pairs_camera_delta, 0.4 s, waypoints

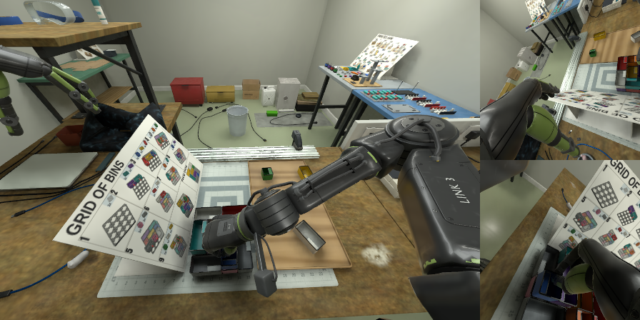R -49 239 410, -4 74 67, -100 -8 3, 0, tips 15 40 124, 17 52 126, 6 45 65, -10 42 57, -22 41 52. L -349 -82 307, 0 72 69, -69 50 -52, 96, tips 15 12 123, 21 -106 124, 4 -106 125, -13 -107 122, -28 -104 102. Base. Camera 541, 0 -72 -69

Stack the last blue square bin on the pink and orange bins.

R: position x=+0 y=+5 z=+4 rotation rx=-0.1 ry=+0.0 rz=+0.2 thumb thumb_x=+1 thumb_y=+8 thumb_z=-2 index index_x=+1 index_y=-8 index_z=-3 middle middle_x=+0 middle_y=+0 middle_z=+0 ring ring_x=+0 ring_y=+0 ring_z=+0 little little_x=+1 little_y=-1 little_z=+1 | L: position x=+0 y=+0 z=+0 | base forward=+0 left=+0 turn_left=+0.0
